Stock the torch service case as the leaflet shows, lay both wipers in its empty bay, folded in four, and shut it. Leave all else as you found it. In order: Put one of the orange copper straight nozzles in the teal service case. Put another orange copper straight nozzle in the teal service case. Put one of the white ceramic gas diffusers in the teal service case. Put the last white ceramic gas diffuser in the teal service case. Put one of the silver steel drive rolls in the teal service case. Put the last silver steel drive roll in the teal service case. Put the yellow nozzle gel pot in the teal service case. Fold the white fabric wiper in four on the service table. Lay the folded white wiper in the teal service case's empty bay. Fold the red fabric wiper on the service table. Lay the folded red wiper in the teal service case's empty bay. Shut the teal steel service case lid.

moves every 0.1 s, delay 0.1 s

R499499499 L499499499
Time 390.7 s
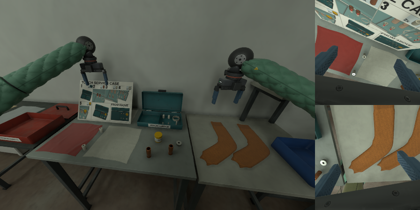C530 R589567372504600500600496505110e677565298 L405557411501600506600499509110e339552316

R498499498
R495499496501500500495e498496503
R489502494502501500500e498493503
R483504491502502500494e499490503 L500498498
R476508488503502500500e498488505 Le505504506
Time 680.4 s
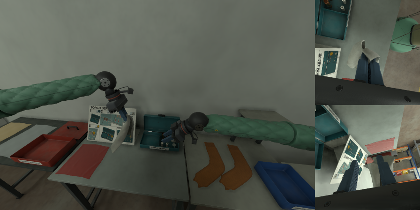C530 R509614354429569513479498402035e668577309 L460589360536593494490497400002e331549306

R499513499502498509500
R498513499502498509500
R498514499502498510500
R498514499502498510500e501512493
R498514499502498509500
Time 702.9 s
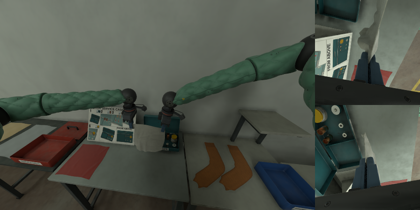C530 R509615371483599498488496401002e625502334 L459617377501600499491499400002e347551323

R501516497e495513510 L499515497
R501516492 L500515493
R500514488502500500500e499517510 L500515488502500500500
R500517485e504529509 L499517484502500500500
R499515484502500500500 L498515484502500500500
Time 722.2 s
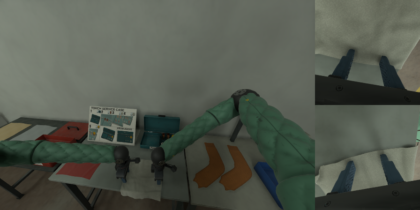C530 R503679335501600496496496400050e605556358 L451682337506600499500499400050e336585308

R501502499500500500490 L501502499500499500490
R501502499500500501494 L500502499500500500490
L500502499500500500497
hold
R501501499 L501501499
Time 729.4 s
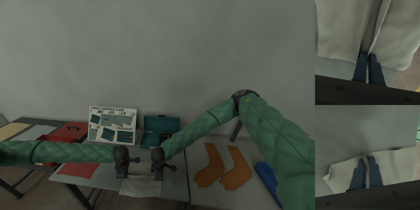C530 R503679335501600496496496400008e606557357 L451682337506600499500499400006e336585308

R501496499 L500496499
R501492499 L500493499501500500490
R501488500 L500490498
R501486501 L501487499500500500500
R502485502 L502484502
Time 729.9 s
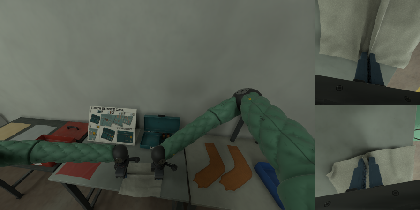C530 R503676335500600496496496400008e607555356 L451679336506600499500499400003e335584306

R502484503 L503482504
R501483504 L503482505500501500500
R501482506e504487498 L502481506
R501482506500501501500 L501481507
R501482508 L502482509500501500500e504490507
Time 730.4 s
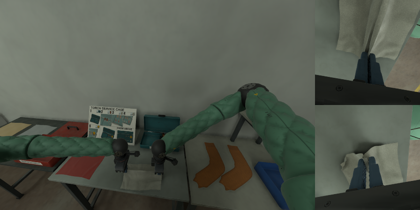C530 R503667337500600496496496400008e609548355 L451669339507600499499499400003e334579307

R502482510500501500500 L503482512
R504485513 L504485514500501501500
R504488514500502500500 L503489516500502501500
R504489515500502500500 L503490518
R503489516500502500500e502493498 L503489520501502500500
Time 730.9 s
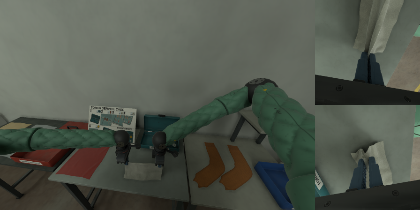C530 R505659344499600496493495400008e613542353 L453662347506600499497499400003e336575310

R503490516501502500500 L504490519
R503490516501502500500 L504490519500502500500
R504491516500502500500 L504490519500502500500
R503491516 L503489519
R503491515500501500500 L503490518500501500500
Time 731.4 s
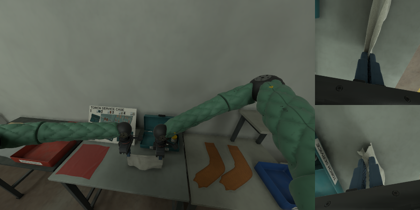C530 R506654353499600496490496401008e616539351 L454657357506600499494499400003e339572314

R502491514500502500500 L503490517500502500500
R503493510 L503493513e508496509
R503494508 L503495510
R502496505 L502496506
R501497502501501500500 L501497502
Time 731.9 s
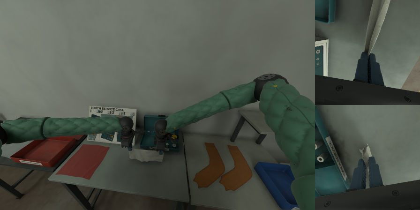C530 R507652359499600496488495401008e617537350 L455655365506600498492499400003e341570317

R501498501 L500497501501501500500
hold
R501499499 L501498499500500500500
hold
hold
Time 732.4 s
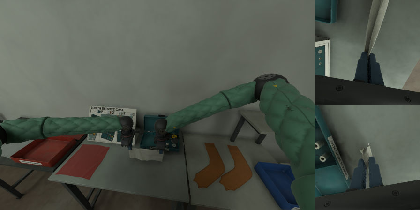C530 R507651360499600496487496401008e618537350 L455654366506600499491499400003e341570317

hold
hold
hold
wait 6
R501499498 L501499498
R501499496501500500500 L500500497501500500500
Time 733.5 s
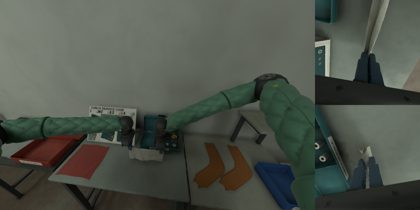C530 R507651360499600496487496401008e617537350 L455654366506600499491499400003e341570317

R500500494502500500500 L500501495502500500500
R500501492503500500500e494500502 L500501493503500500500
R500502490504500499500 L500502491505500500500
R500503489505500499500 L499502489506500500500
R500504488506500499500 L500504486506501499500
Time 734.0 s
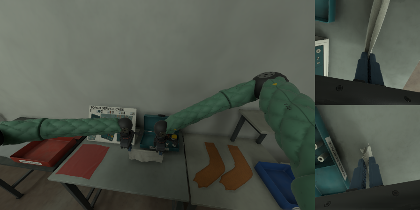C530 R506651357500600500487500401008e616535350 L454654363507600503492504400003e340570315

R500507486506500499500 L500506485506501499500e496504494
R500509486507500499500 L499509485507500500500
R500511486507500499500 L498510486507500500500
R499514486506500499500 L498513486506500499500
R498513485506500499500 L498512486506500499500
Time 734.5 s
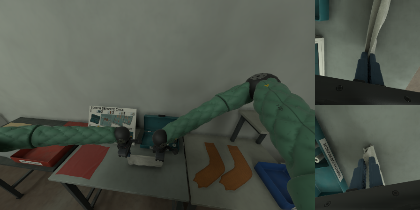C530 R506657351502599512487512402008e611538353 L454659357508599515491515402003e336573311

R498513484507500499500 L498513485507500499500
R498513483507500499500 L499512485507500499500
R499513484507500499500e484515507 L500512485507500499500
R499513485506500499500 L500512485506500500500
R499512485506500499500 L499513485506500500500e497510493
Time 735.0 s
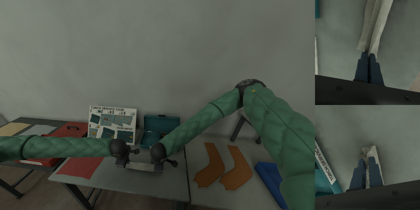C530 R505664343503597523487524404008e604545357 L453666350510596526491527404003e332579305

R498512486506500499500 L499511486507500499500
R498514486507500499500 L500513486507500499500
R498513487507500499500 L500513485506500499500
R499510486506500499500 L499511486506500499500
R500509485505500500500 L498509487506500499500
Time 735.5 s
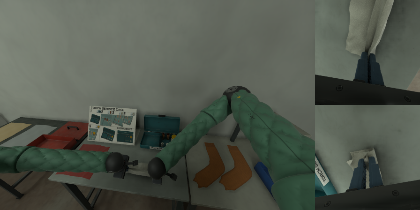C530 R503671337505594534488535407007e595554360 L452674343511592536492537408003e331586300

R500507486504500500500e488512503 L500507488505500500500e498506496
R501504489504500500500 L501504489503500500500
R500503491503500499500 L501503491503500500500
R500502493502500499500 L500502492
R500501495 L500501494
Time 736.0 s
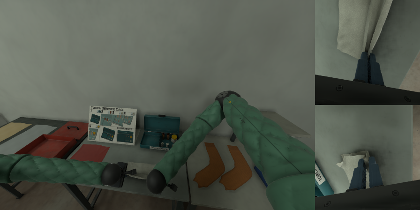C530 R503675331506591541488542410007e589561362 L451678338512589543492545411003e329590297

R501500497501500500500 L501500497501500500500
hold
hold
hold
R501499499 L500499499500500500514
L500499498500500500506
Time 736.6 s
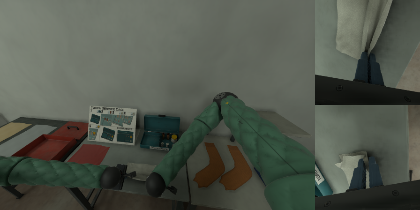C530 R503676329506590543488543410007e587562362 L451678337512589545492546411003e329591296

R501500499
hold
L501498499500500500497
hold
R501498499500500500506 L501498499500500500507
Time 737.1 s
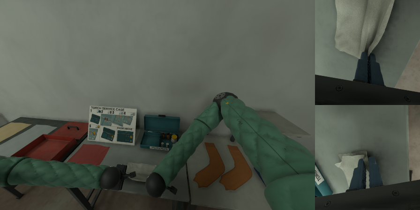C530 R503676329506590542488543410007e588562362 L451678337512589545493546411003e329590296

hold
hold
R501499499500500500496
L501498499500500501505
R501498499
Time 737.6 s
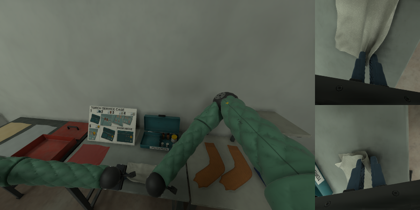C530 R503676329507590542489543410013e588562362 L451678337513589544493546411010e329590295

R501496498500500500508 L501497498500500500503
R501494496 L501495496
R501492494500500501511 L500492494501500500503
R500490492 L501490492
R500488491500500500504 L501488492500500500504
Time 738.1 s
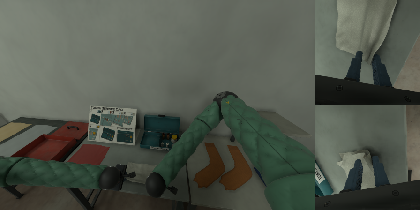C530 R503674328506590542488543410021e588561362 L451677335512589545492546411021e328590295

R499486491e495490502 L499486493
R498486493499502500504 L495486495499500500500
R497487495497506502500 L493486496497500501500
R497489499495509503504 L490485498494500501506
R496491501493512503500 L488486502493500501500
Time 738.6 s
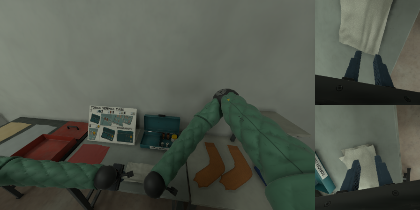C530 R502667325507591540485541410029e588558363 L449670333512589543492544411025e326586292

R495491503492514504504 L485487504492500501503
R494490503492514504500 L483487504492500501500
R494491504492514504504 L483487504492500501503
R492491505492514504500e513502497 L482486504492500502500
R492491505492514504504 L482486505492500502503
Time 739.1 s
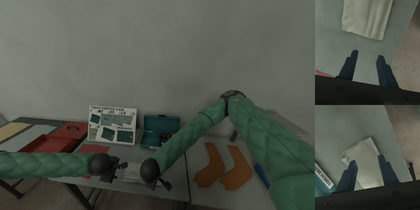C530 R499663326509596527464528411041e595559361 L442664334511594532492533406037e320577286

R493491504492514504500 L483487505492500501500
R494492504492514504503 L483488504492500501500
R493491504492514505500 L483488504492500501500
R493494504494514504504e509506498 L484489505493500501503
R493497504496515503500 L485489506495500501500e497489496
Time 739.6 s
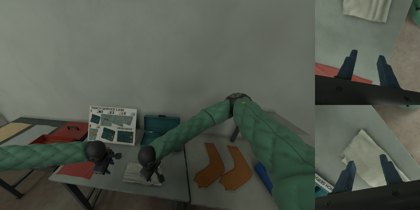C530 R494660329506599509438510422048e602562359 L431658337509598516491517402039e317570281

R492498505498516502503 L486491506496500501500
R492499505499517502500 L486490508497500501500
R493503504499518502503 L486494506497500501500
R492501505500517502500 L486492507498500501500
R492501505500517502504 L486493507498500500504
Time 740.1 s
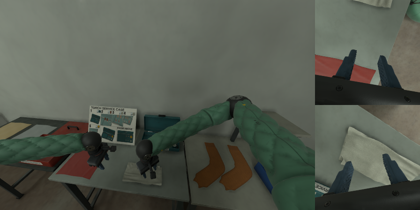C530 R490659332503600503417504444057e602566359 L423654340507599508491509401042e315565277

R491501505500517502500 L486493506498500500500
R491501505499517502503 L485492506497500501500
R491501504499517502500 L486491506497500501500
R492501505500517502503e496510500 L486491505
R492502505500517502500 L486491505498500500500
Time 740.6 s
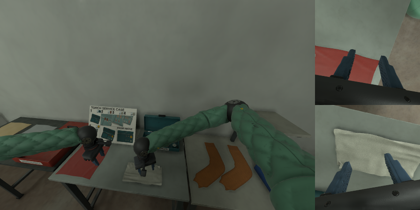C530 R485660335501600501405501470064e601572359 L415651344507600504491505401046e313563272

R492502505500517502500 L486492505498500501504
R492501505500516502500 L487493504497500501500
R493500505500515502500e496508500 L488494504
R494500504499512502500 L491495503498500500500
R496500503500509502505 L494496502
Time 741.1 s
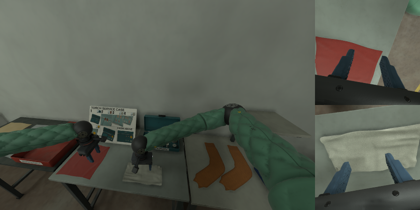C530 R480662338497600501400497503067e599577358 L407647347506600500491500400050e312562269

R497500501500506501500 L496496502
R499499500500503500500 L498497501
R500499500500501500497
hold
hold
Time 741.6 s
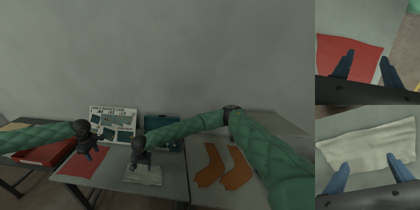C530 R478662339496600500401496513072e599578358 L405646348506600498491499400050e312562268

hold
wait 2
R500500499
R500502499
R501506499
R501510500500500500503
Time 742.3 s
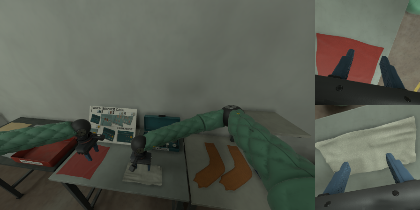C530 R478663339496600501401496513070e599579358 L405647348506600498491499400050e312562268

R501514502
R501517502500500501495
R501518502e496510499
R501518502500499500500
R500515502
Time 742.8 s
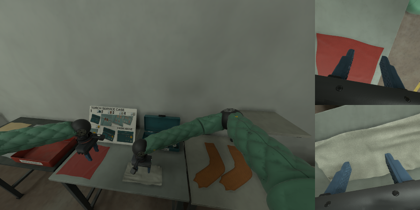C530 R478672341496600500401496512067e598583357 L405646348506600498491499400050e311562268

R499512501
R500508500
R501504499
R501501500
hold
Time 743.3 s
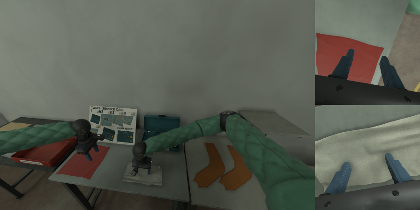C530 R478677341496600500401496512067e597586357 L405646348506600498491499400050e312562268

R501499499
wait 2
R501500499
R501501499
R501502499
R501502499
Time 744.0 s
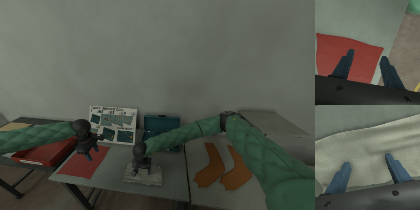C530 R478678341496600500401496512067e597587357 L405646348506600498491499400050e312562268

R501502499
R501502499501500500497
R501502499
hold
L501499499
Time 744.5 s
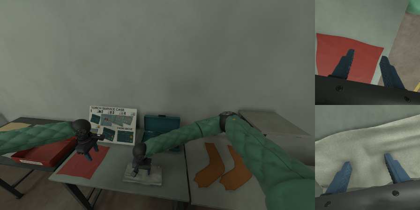C530 R478679342496600501401496512064e597588357 L405646348506600499491499400050e311562268

R501502499500500500490
R501502499500500500490
R501502499500500500490
R501502499500500501490
R501501499500500501490
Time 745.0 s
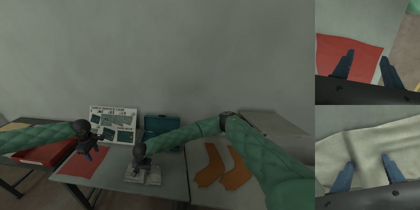C530 R477679342496600501401496511054e597588357 L405647348506600498491499400050e312562268

hold
R500502499500500500490
R500502499500500500490
R501501499500500500497
hold
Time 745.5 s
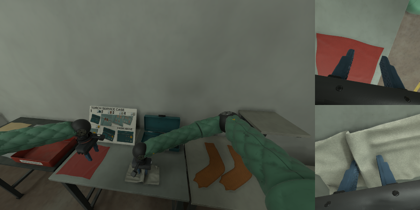C530 R477679342496600501401496511035e597588357 L405647348506600498491499400050e311562268

R501502499
hold
R501502499500500500490
R501502499500500500490
R501501499500500500490
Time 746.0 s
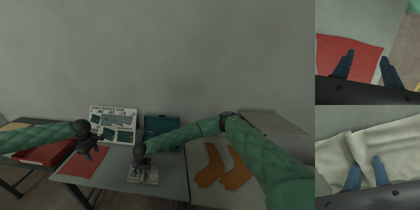C530 R477679342496600501401496511023e597588357 L405646348506600498491499400050e311562268

R501502499500500500490
R501502499500500500490
R502502498500500500490
R502501498500500500493
R501502499500500500495
hold
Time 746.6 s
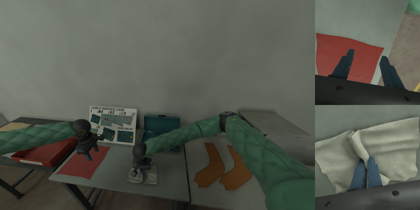C530 R477679342496600501401496511006e597588357 L405647348506600498491499400050e312562268

hold
hold
R501501499
hold
R501502499
hold
hold
hold
hold
hold
hold
R501501499
hold
R501502499
hold
hold
hold
hold
hold
hold
hold
hold
R501501499
hold
R501502499
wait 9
R501501499
hold
R501502499
hold
hold
hold
hold
hold
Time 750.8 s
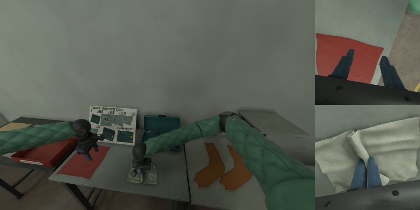C530 R477679342496600501401496511005e597588357 L405646348506600498491499400050e311562268

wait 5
R501499499
hold
R501498499
R501496499
R501493499
R501491499
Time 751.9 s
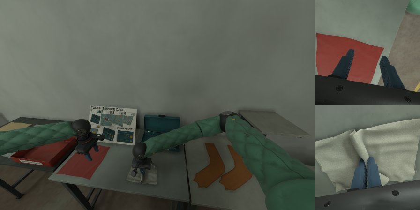C530 R478678342496600501401496511004e597587357 L405646348506600498491499400050e312562268

R501489499
R501488499499500501500
R500489499
R500491499
R501493499
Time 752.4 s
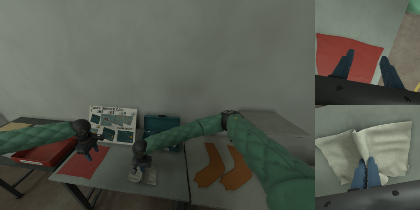C530 R477673342495600500401495511004e598585357 L405646348506600498491499400050e311562268

R501494499
R501495499
R501496498
hold
hold
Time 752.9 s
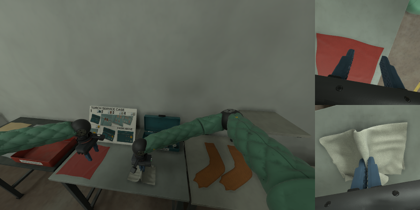C530 R477671341495600500401495511004e599584357 L405646348506600498491499400050e312562268

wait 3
R501497499
R501495499
R501492499
R501489499
R502487499
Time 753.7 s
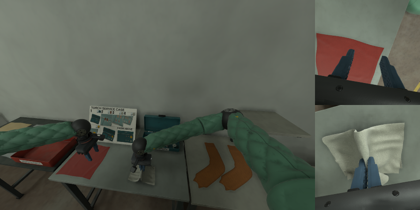C530 R477669341495600500401495511004e599583357 L405646348506600498491499400050e312562268

R502486499e498491502
R502486500
R501485500
R501486500
R501486500
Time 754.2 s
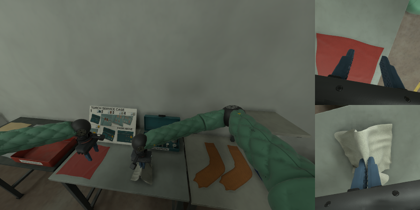C530 R478662342495600500401495511004e600579358 L405646348506600498491499400050e311562268

R502486499501500499500
R501486499
R500485499
R501487500
R501487500
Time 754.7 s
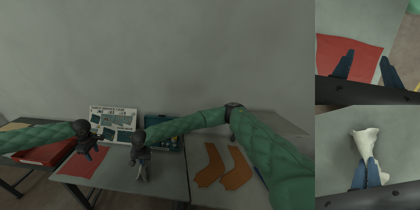C530 R478655342496600501401496511004e600575358 L405646348506600498491499400050e312562268

R501489500
R501491499
R501495499
R501497499
R501498499
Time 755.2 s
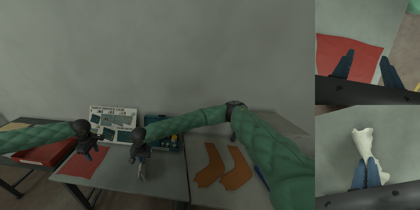C530 R478651342496600501401496511004e600572359 L405646348506600498491499400050e311562268

hold
hold
hold
hold
hold
